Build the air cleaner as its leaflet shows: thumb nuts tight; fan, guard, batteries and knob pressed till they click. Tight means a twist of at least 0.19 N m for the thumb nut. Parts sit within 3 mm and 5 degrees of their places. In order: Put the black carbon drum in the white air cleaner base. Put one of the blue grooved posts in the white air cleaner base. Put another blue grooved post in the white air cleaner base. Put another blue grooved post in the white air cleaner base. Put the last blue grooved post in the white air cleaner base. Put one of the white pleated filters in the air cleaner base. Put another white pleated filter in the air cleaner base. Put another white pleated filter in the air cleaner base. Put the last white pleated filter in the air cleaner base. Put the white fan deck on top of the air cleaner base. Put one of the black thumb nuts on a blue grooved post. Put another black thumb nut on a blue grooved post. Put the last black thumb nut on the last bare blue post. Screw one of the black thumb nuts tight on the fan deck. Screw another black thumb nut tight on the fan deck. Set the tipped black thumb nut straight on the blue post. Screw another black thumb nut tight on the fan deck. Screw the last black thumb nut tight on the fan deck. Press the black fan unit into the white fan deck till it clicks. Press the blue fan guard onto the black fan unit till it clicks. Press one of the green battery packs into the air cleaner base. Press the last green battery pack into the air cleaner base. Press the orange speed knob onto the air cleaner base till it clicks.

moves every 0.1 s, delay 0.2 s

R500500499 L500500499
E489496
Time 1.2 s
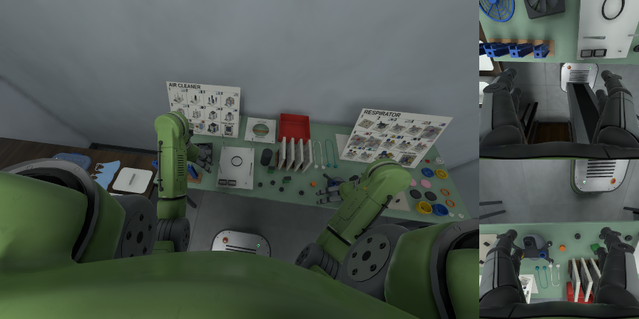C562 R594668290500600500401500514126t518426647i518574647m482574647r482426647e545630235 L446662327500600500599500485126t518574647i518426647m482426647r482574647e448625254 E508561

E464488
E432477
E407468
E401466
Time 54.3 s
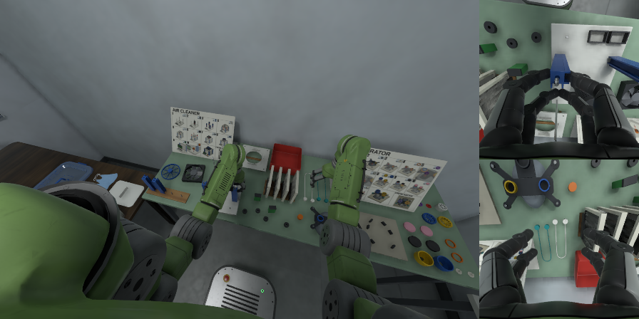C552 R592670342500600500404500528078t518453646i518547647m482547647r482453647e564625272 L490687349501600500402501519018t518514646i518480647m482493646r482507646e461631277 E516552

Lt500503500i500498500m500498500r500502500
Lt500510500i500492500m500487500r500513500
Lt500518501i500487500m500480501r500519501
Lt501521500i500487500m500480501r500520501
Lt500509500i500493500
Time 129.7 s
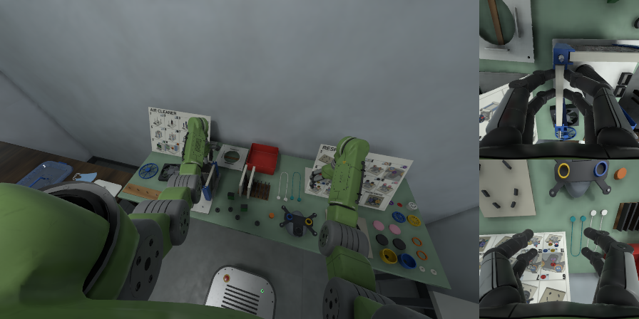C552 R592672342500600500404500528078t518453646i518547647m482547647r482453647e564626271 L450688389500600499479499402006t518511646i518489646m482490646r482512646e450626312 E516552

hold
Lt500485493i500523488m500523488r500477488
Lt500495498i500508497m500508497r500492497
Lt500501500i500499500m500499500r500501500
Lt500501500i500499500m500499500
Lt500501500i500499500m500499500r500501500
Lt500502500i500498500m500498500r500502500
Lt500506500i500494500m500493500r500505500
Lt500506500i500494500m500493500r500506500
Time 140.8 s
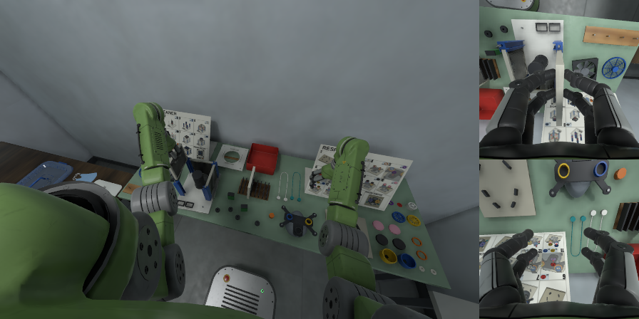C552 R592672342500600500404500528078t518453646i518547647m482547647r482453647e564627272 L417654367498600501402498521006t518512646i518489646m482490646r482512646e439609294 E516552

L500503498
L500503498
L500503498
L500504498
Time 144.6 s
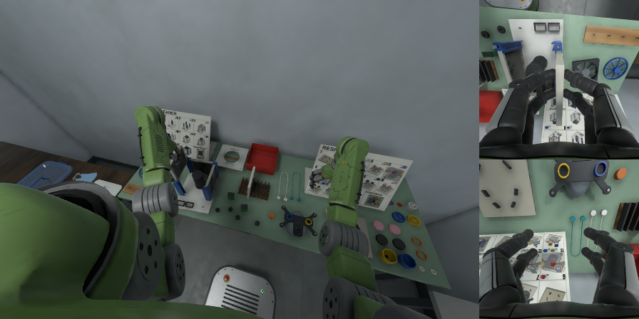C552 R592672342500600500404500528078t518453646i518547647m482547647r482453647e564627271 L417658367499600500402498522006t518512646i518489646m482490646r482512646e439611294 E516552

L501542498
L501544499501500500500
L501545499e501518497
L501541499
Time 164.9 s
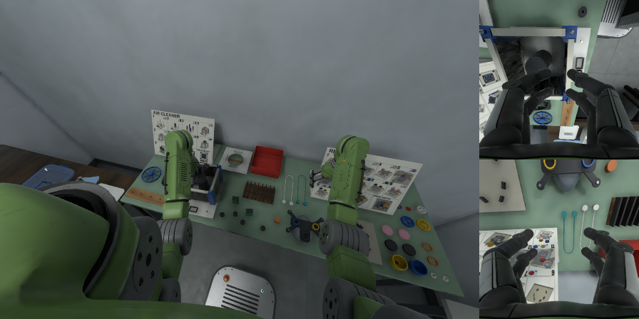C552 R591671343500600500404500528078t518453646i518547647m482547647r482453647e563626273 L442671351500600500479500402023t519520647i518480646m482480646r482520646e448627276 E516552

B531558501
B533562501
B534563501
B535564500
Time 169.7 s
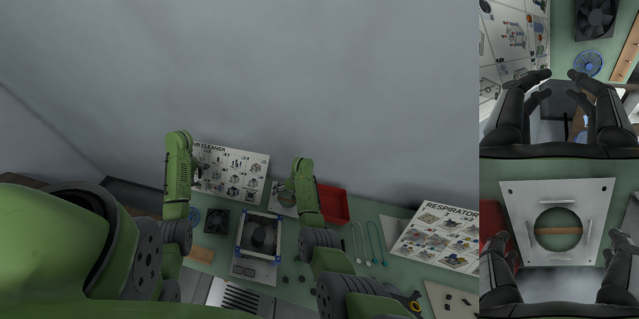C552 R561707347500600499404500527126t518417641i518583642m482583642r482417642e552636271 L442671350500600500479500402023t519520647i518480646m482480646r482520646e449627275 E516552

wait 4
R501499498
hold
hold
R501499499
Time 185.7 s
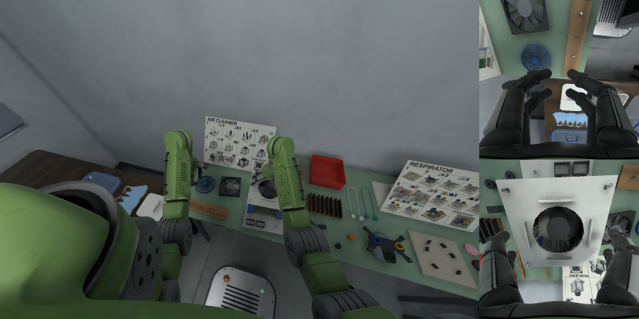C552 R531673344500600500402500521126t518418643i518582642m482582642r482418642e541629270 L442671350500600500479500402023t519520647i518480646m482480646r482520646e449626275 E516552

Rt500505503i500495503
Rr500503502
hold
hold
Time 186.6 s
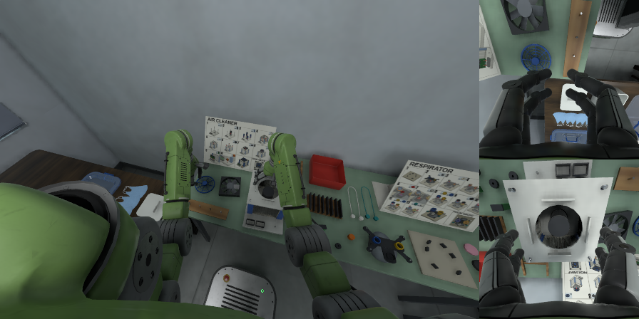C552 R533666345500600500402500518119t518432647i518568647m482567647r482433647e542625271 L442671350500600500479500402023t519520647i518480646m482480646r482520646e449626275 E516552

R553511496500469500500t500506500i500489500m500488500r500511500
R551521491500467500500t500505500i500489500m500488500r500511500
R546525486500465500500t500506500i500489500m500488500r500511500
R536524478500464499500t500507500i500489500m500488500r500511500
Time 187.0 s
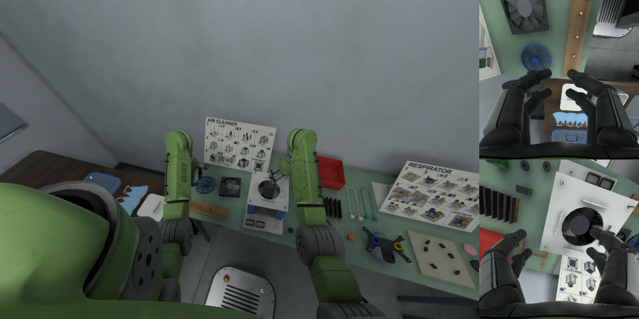C552 R552667344499600500402499478094t518443647i518553647m482552647r482447647e549624268 L442672350500600500479500402023t519520647i518480646m482480646r482520646e449628275 E516552

R526523471501464499500t500508500i500489500m500488500r500511500
R512523461501464499500t500509500i500488500m500488500r500512500
R501523454500465500500t500509500i500488500m500488500r500512500
R491524450500467500500t500509500i500488500m500488500r500512500
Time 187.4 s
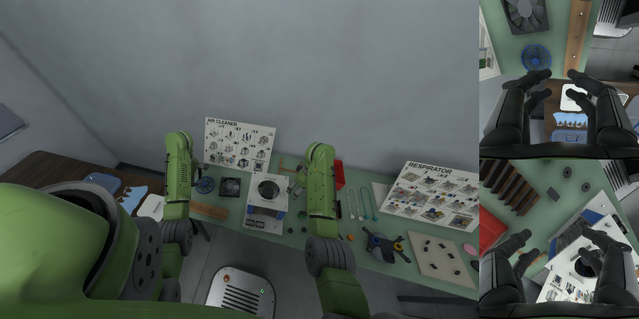C552 R566677334500600500426500433072t518452647i518540647m482537647r482461647e552628256 L442672350500600500479500402023t519520647i518480646m482480646r482520646e449627275 E516552

R487525451500470499500t500510500i500487500m500488500r500512500
R486533456500475499500t500512500i500488500m500495500r500511500
R489541465499480500500t500512500i500494500m500495500r500506500
R494546477499487500500t500513500i500496500r500504500
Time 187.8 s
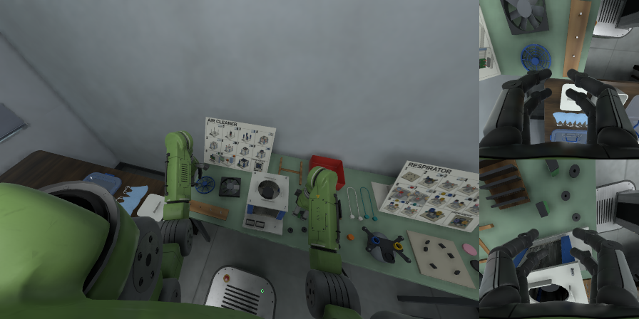C552 R562687315500600501463501407044t518465647i518525647m482523647r482475647e548634237 L442672350500600500479500402023t519520647i518480646m482480646r482520646e449627276 E516552

R497545487500494500500t500504499i500493498m500494499r500506498
R499537494500498500500t500511496i500481493m500481493r500519493
R499526497t500502500i500499500m500499500r500501500
R499514498t500509498i500493497m500492497r500508497
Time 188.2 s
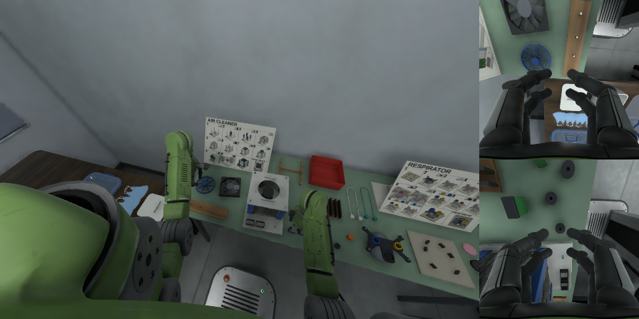C552 R560706306500600500479500402024t518477646i518516646m482518646r482483646e547639231 L442672350500600500479500402023t519520647i518480646m482480646r482520646e449628276 E516552

R500506499t500499502i500510503m500509503r500491503
hold
R500500499r500492503
hold
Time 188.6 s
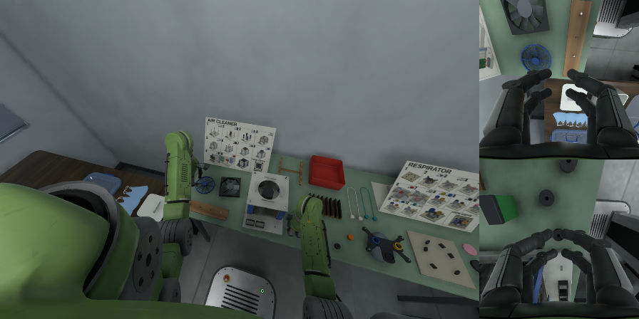C552 R560712306500600500479500402015t518483646i518514645m482514645r482487645e547640231 L442672350500600500479500402023t519520647i518480646m482480646r482520646e449627275 E516552

R500500499
Rr500499500
hold
R500501499
R500510499
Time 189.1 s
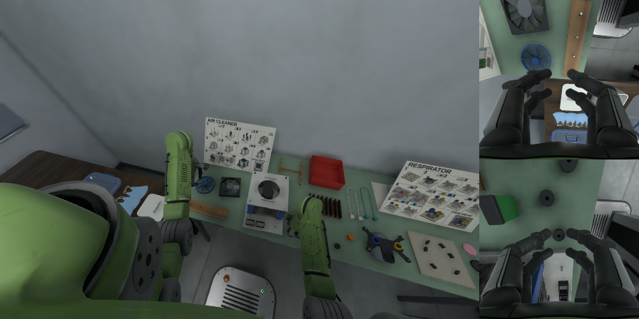C552 R559712306500600500479500402022t518481647i518519646m482519646r482481647e547640231 L442672350500600500479500402023t519520647i518480646m482480646r482520646e449627276 E516552

R500519499
R500521499
R499518499
R500511499
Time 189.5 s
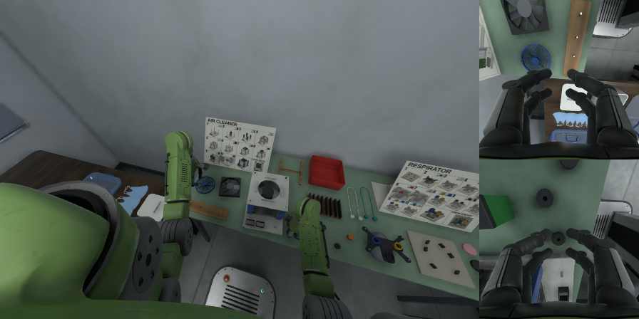C552 R559718306500600499479499402022t518481647i518519646m482519646r482481647e547641232 L442672350500600500479500402023t519520647i518480646m482480646r482520646e449627276 E516552

hold
hold
hold
Rt500503500i500498500m500498500r500503500
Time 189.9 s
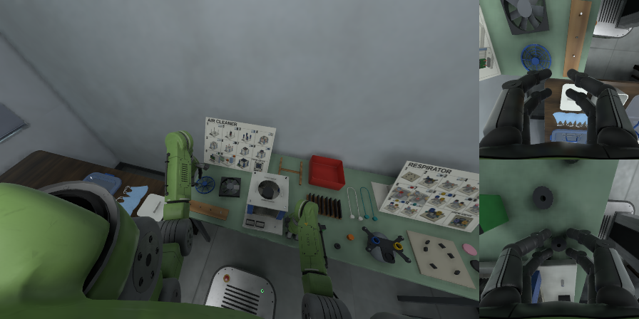C552 R559721306500600500479500402022t518481647i518519646m482519646r482481647e547642232 L442672350500600500479500402023t519520647i518480646m482480646r482520646e449628275 E516552

Rt500506500i500496500m500496500r500505500
Ri500496500m500496500r500505500
Rt500506500i500495500m500496500r500505500
Rt500506500i500495500m500496500r500505500
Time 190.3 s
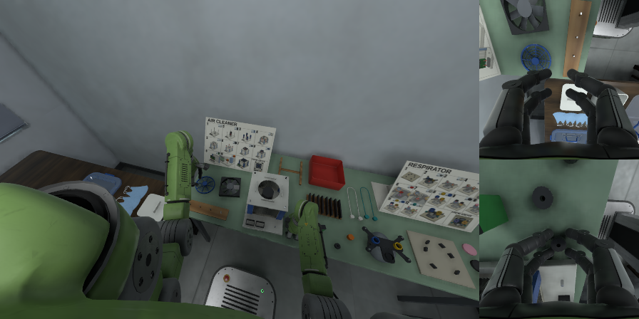C552 R559721306500600500479500402013t518487647i518515646m482515646r482486647e547642232 L442672350500600500479500402023t519520647i518480646m482480646r482520646e449627276 E516552

Rt500506500i500495500m500496500r500505500
Rt500506500i500495500m500496500r500505500
Ri500495500m500496500r500505500
R500499499i500495500m500496500r500505500
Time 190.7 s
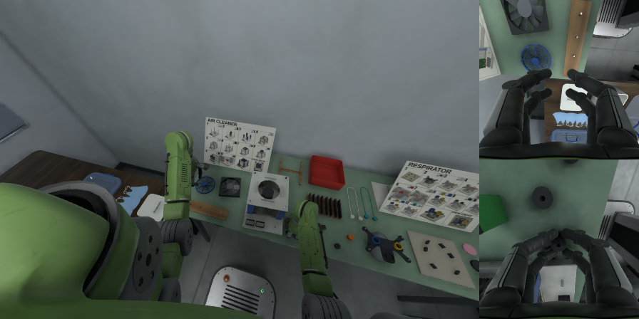C552 R559721306500600500479500402001t518493647i518510647m482511646r482491647e547642232 L442672350500600500479500402023t519520647i518480646m482480646r482520646e449627276 E516552

R500497499i500495500m500495500
R500493499m500495500
R500483499t500505498i500494498m500496498r500505498
R500477499t500507497i500491496m500493497r500509496
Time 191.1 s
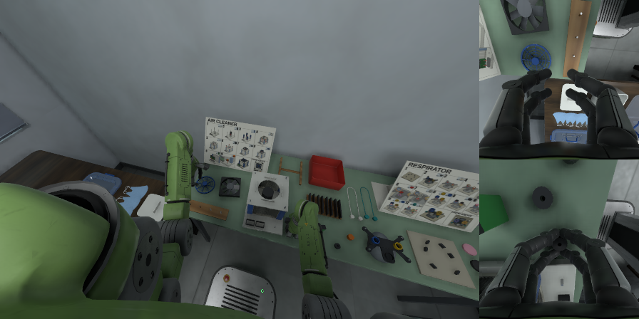C552 R559719306500600500479500402000t518494648i518507648m482507647r482494647e547642231 L442672350500600500479500402023t519520647i518480646m482480646r482520646e449627275 E516552

R500483500t500509496i500488494m500490495r500512494
R500494499500500501500t500509496i500487494m500489495r500512494
Rr500512495
Ri500487494m500489495r500512495
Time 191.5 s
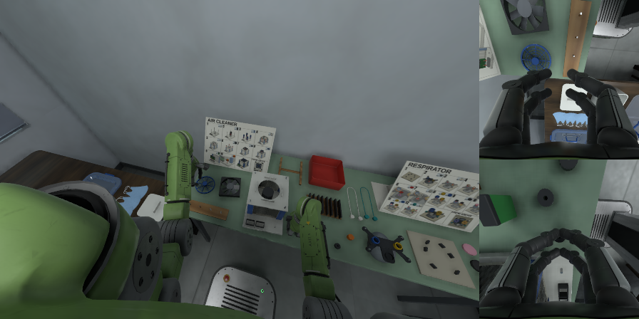C552 R559713306500600500479500402000t518495647i518506647m482507646r482495646e547640231 L442672350500600500479500402023t519520647i518480646m482480646r482520646e449628276 E516552

R500499500i500488494
Rm500490495
Rr500511495
hold
Rt500509496m500489495r500512494
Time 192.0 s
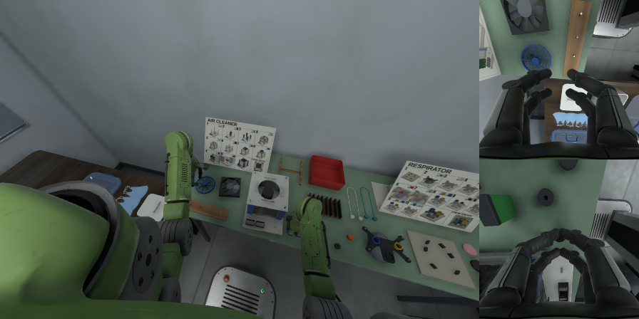C552 R559713306500600500479500402000t518496647i518507647m482507646r482496647e547640231 L442672350500600500479500402023t519520647i518480646m482480646r482520646e449627276 E516552

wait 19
R500493499
R500488499t500504497i500492496m500494497r500507496
R500489499t500491499i500506499m500506499r500492499
R500495498t500480500i500518500m500518500r500480500
Rt500479501i500521501m500520501r500478501
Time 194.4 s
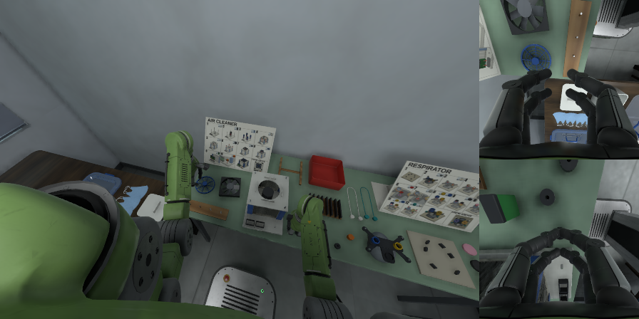C552 R559710306500600500479500402002t518490646i518509646m482510645r482492646e547640230 L442672350500600500479500402023t519520647i518480646m482480646r482520646e449627276 E516552

Rt500486500
Rr500492500
hold
Ri500501499
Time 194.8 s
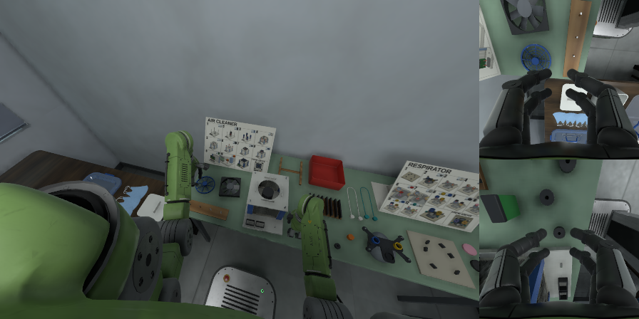C552 R559710306500600500479500402040t518472646i518528647m482528647r482473647e547640230 L442672350500600500479500402023t519520647i518480646m482480646r482520646e449627276 E516552

hold
Rt500503500i500496500m500497500r500503500
R500503499t500505500i500495500m500495500r500505500
R500506498m500495500
R500506498t500505500i500495500m500495500r500505500
Rt500502500i500498500m500498500r500502500
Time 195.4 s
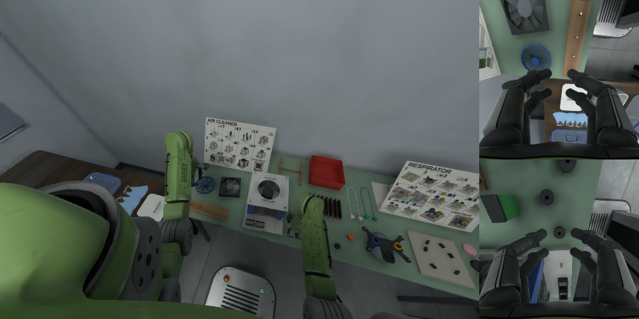C552 R559711306500600500479500402032t518476646i518524647m482525647r482476647e547640230 L442672350500600500479500402023t519520647i518480646m482480646r482520646e449627276 E516552

R501501498t500504499i500494498m500494498r500506498
Rt500502500i500498500m500498500r500502500
Ri500497499m500497499r500503499
Rt500505499i500493498m500493498r500507498
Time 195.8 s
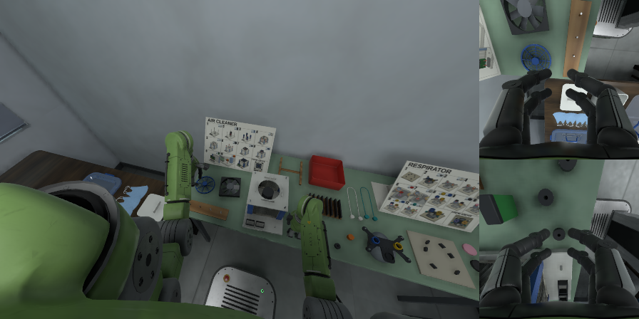C552 R559712306500600500479500402023t518480646i518519646m482519646r482481646e547640230 L442672350500600500479500402023t519520647i518480646m482480646r482520646e449627276 E516552

Rt500501500i500499500m500499500r500501500
Rt500499500i500502501m500502501r500498501
R500501499i500504502r500496502
R499509499t500499501
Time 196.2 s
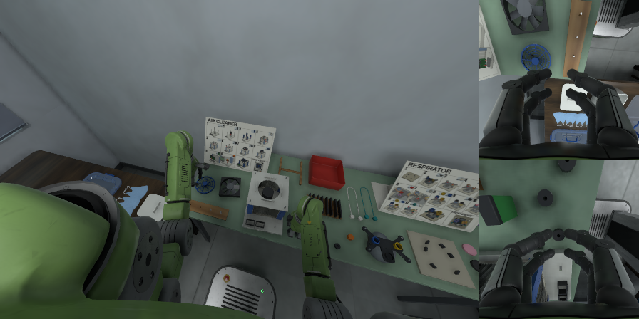C552 R559712306500600500479500402017t518483646i518516645m482516645r482484645e547640230 L442672350500600500479500402023t519520647i518480646m482480646r482520646e449627276 E516552

R499518499
R500521499
R500518499
R500511499
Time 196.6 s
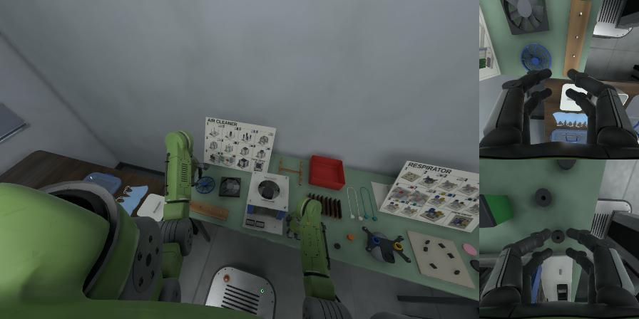C552 R559718306500600500479499402022t518481647i518519647m482519646r482481647e547641231 L442672350500600500479500402023t519520647i518480646m482480646r482520646e449627276 E516552

hold
hold
hold
Rt500506500i500495500m500496500r500505500
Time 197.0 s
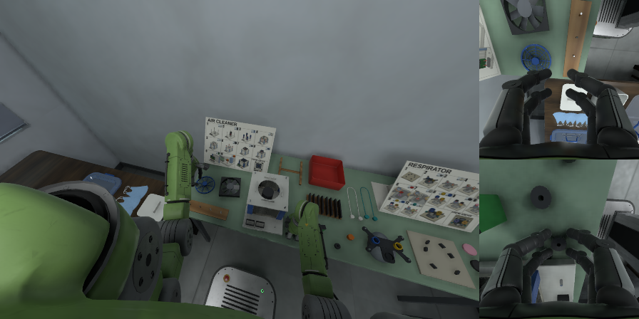C552 R559721306500600500479500402022t518481647i518519647m482519646r482481647e547642231 L442672350500600500479500402023t519520647i518480646m482480646r482520646e449627275 E516552

hold
Rt500506500i500495500m500496501r500505500
Rt500506500i500495500m500496500r500505500
Rt500506500i500495500m500495500r500505500
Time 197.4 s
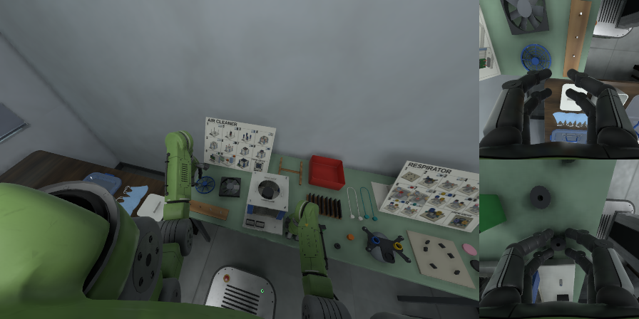C552 R559721306500600500479500402013t518487647i518515647m482516646r482485647e547642231 L442672350500600500479500402023t519520647i518480646m482480646r482520646e449627276 E516552

Rt500506500i500494500m500494500r500505500
Rt500505500i500494500m500495500r500505500
Ri500494500m500495500r500505500
Ri500497499r500503499
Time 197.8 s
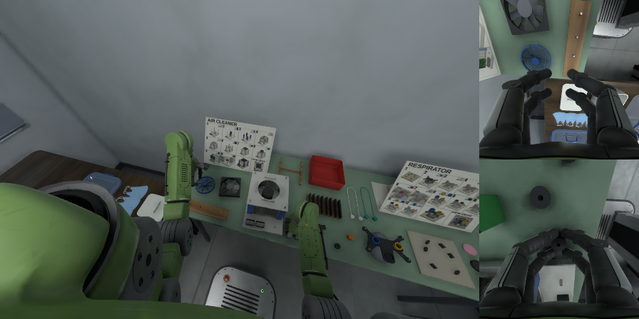C552 R559721306500600500479500402000t518494647i518509647m482509647r482491647e547642231 L442672350500600500479500402023t519520647i518480646m482480646r482520646e449627276 E516552

Rt500505498i500493497m500494498r500506498
Rt500508496i500489495m500490496r500509496
Rt500510495i500486493m500487494r500513494
R500498499i500485493
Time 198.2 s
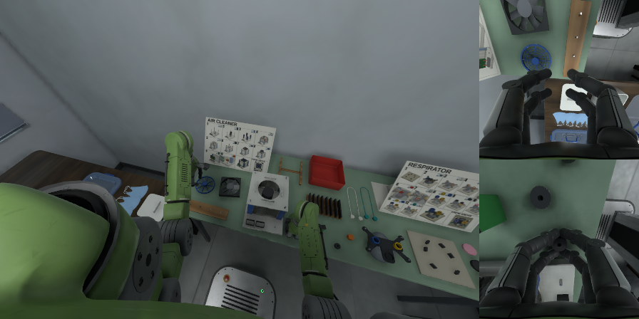C552 R559721306500600500479500402000t518495647i518507647m482507647r482494647e547642231 L442672350500600500479500402023t519520647i518480646m482480646r482520646e449628276 E516552

R500495499t500510495m500488494r500513494
R500488499t500507497i500489496m500492496r500509496
R500479499t500504498i500493497m500495498r500505498
R500479499
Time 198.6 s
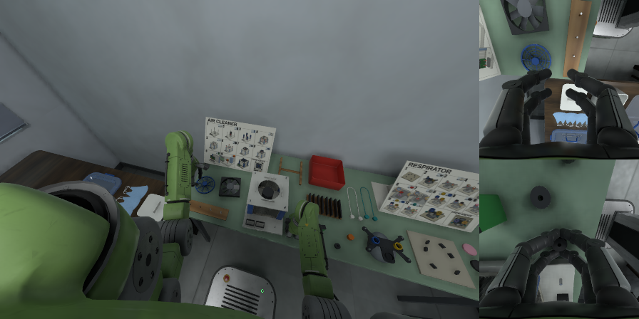C552 R559720305500600500479500402000t518496647i518507647m482506646r482494646e547642230 L442672350500600500479500402023t519520647i518480646m482480646r482520646e449627275 E516552

R500489499t500505497i500492496m500494497r500506497
Rt500506497i500491496m500493497r500507497
hold
hold
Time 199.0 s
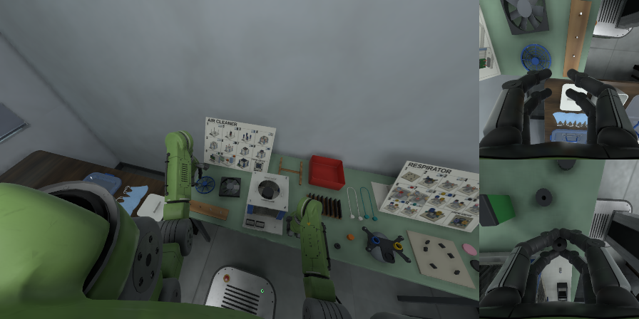C552 R559713306500600500479500402000t518495647i518507647m482506646r482494646e547641230 L442672350500600500479500402023t519520647i518480646m482480646r482520646e449628276 E516552

R500499499t500507497i500490496m500492496
R500497499r500508496
R501487502
R501476505i500489495m500491496
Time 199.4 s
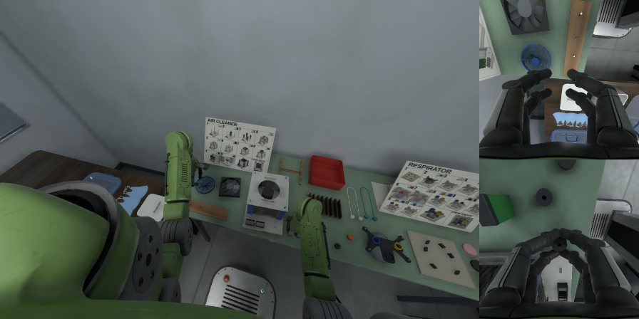C552 R559713305500600500479500402000t518495647i518507647m482506646r482494646e547641230 L442672350500600500479500402023t519520647i518480646m482480646r482520646e449627275 E516552

R502464509r500509496
R502457510t500508497i500488495m500490496
R502452512t500509496i500487494m500489495r500511495
R500453512500501500500t500510495i500486493m500488494r500512494
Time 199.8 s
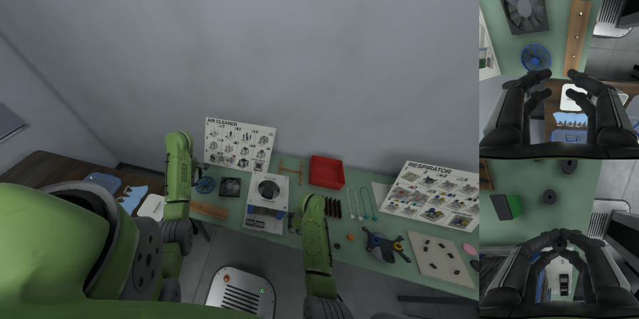C552 R560702308500600500479500402000t518495647i518507647m482506646r482494646e547638232 L442672350500600500479500402023t519520647i518480646m482480646r482520646e449627276 E516552

R495455514499505499500i500485493m500487494
R489458516499511500500
R481469517500518500500
R475482517500522500500
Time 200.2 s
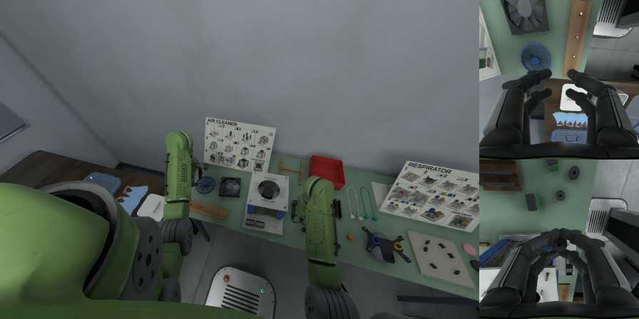C552 R559683314500600500474500403000t518496647i518507647m482506646r482495646e548632239 L442672350500600500479500402023t519520647i518480646m482480646r482520646e449627276 E516552

R476493513499521500500
R481498509500516500500
R489500504500510500500
R495500501
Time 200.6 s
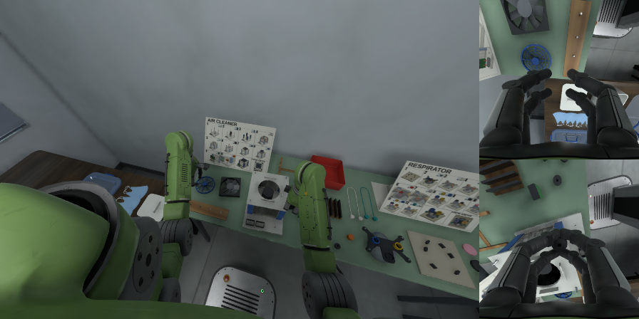C552 R550677320501600500448500415000t518496647i518507647m482506646r482495646e547631245 L442672350500600500479500402023t519520647i518480646m482480646r482520646e449627275 E516552

R499500499500502501500
hold
hold
hold
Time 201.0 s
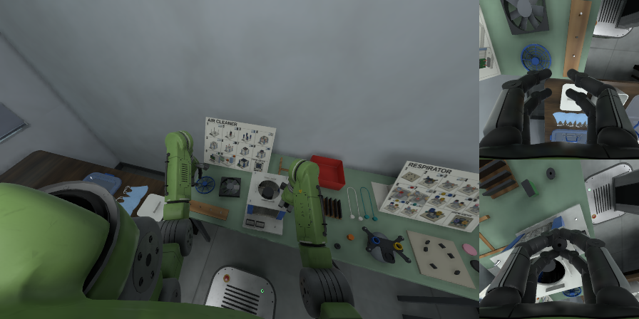C552 R547677321500600500442500418000t518496647i518507647m482506646r482495646e546631246 L442672350500600500479500402023t519520647i518480646m482480646r482520646e449627275 E516552

R500502498
R499504497
R499504497
R500503498
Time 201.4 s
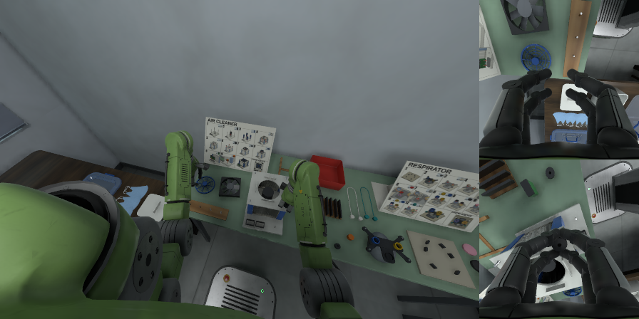C552 R547678321500600500442500418000t518496647i518507647m482506646r482495646e546632245 L442672350500600500479500402023t519520647i518480646m482480646r482520646e449627275 E516552

R501502499
R501502499
Rt500507497i500489495m500492496r500508496
Rt500505497i500491496m500494497r500506497
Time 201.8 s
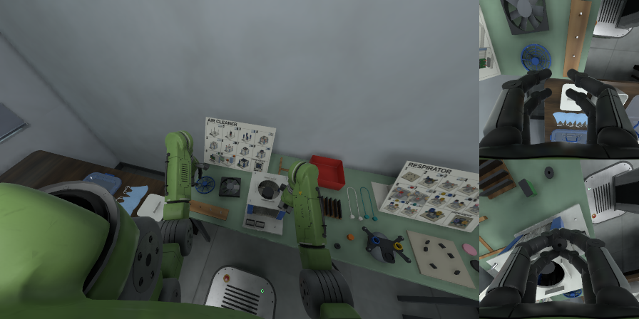C552 R547679321500600500442500418000t518496647i518507647m482506646r482495646e546632245 L442672350500600500479500402023t519520647i518480646m482480646r482520646e449627275 E516552

Rt500505498i500493497m500495498r500505498
Rt500505498
R500500499i500492497
R500502499r500506498
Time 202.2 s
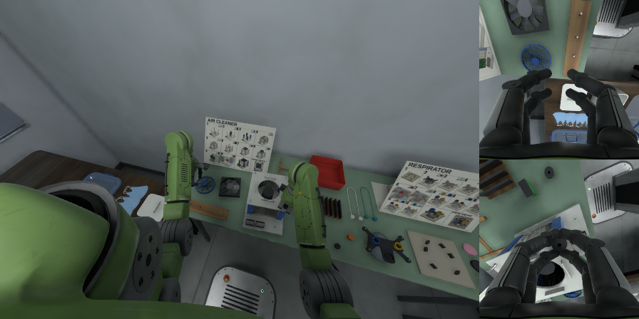C552 R547679321500600500442500418000t518495647i518507647m482506646r482494646e546632245 L442672350500600500479500402023t519520647i518480646m482480646r482520646e449627275 E516552

R500503499t500506497m500493497
R500504499i500491496r500507497
R500504499
Rt500506497
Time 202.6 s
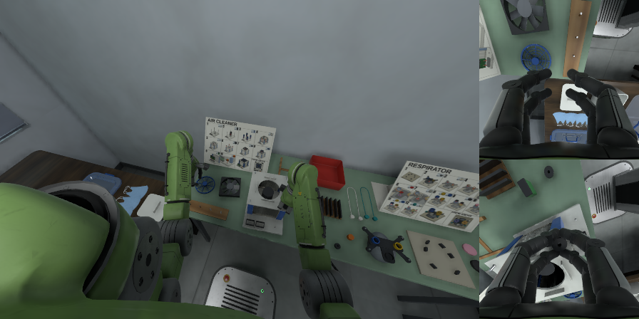C552 R547681321500600500442500418000t518495647i518507647m482506646r482494646e546633245 L442672350500600500479500402023t519520647i518480646m482480646r482520646e449627275 E516552

Rm500492497
Rr500507497
Rt500505498i500493497m500495498r500505498
hold
Rt500500499i500498498m500500499r500500499
Rt500491500i500507500m500508500r500492500
Rt500485500i500513500m500513500r500486500
Rt500487500i500513500m500513500
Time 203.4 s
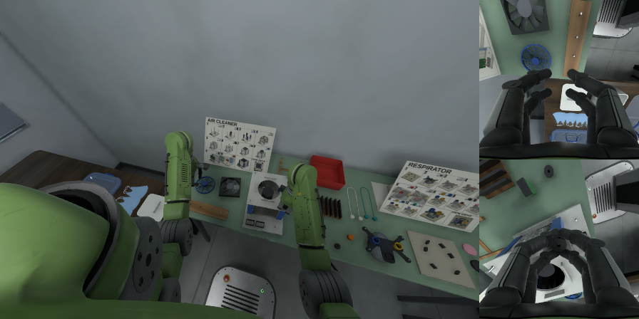C552 R547681321500600500442500418000t519494647i518507646m482507646r482493646e546633245 L442672350500600500479500402023t519520647i518480646m482480646r482520646e449627275 E516552

Rr500491501
Ri500504500m500504500
Rt500499500r500498500
hold
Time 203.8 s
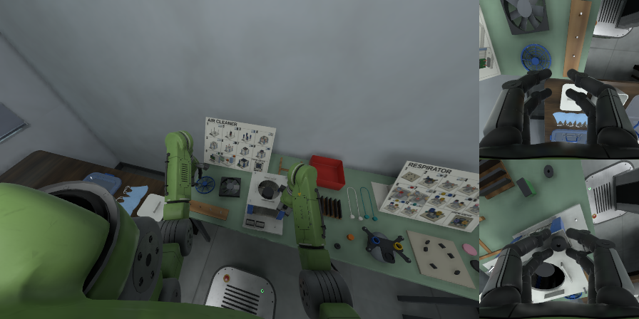C552 R547681321500600500442500418025t519480647i518520646m482520646r482480647e546633245 L442672350500600500479500402023t519520647i518480646m482480646r482520646e449627275 E516552

hold
E491500
E467500
E434500
E403500
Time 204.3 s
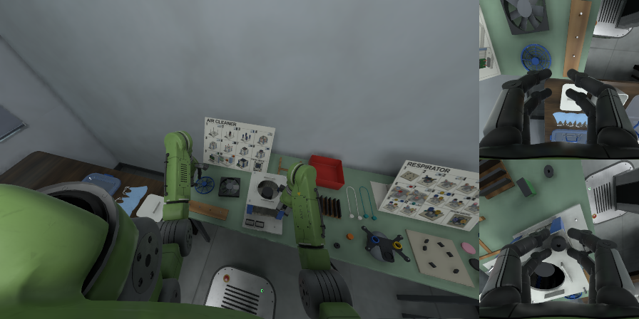C552 R544681323500600500445500416026t519479647i518521646m482521646r482479646e546633247 L438672348500600500482500402023t519520647i518480646m482480646r482520646e448627274 E514552

E386500
E389500
R501500499 E413500
hold
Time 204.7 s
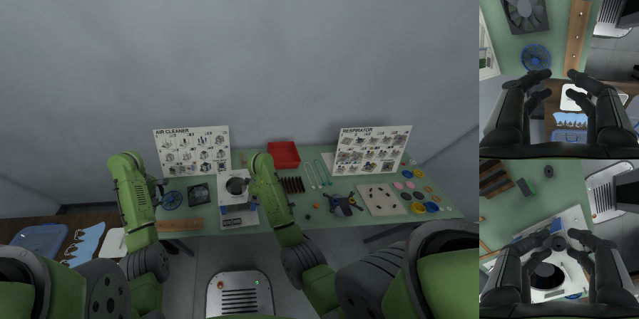C552 R501681334500600500484500401026t519479647i518521646m482521646r482479646e534633266 L394672314500600500524500403023t519520647i518480646m482480646r482520646e433627250 E490552

hold
hold
hold
hold
